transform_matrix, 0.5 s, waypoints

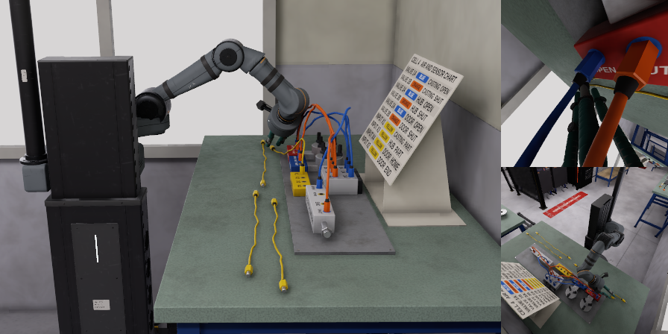R 346 -510 901, 77 17 -61, -60 -13 -79, 27. Base. Camera -1739 -400 1444, 96 -1 -29, -2 -100 -1
matrix: 0.216 -0.597 0.773 0.346 -0.976 -0.134 0.169 -0.510 0.002 -0.791 -0.612 0.901; gripper: 0.027
base: 0.000 0.000 0.000

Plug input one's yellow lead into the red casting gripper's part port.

matrix: 0.219 -0.600 0.769 0.359 -0.976 -0.137 0.171 -0.512 0.003 -0.788 -0.616 0.880
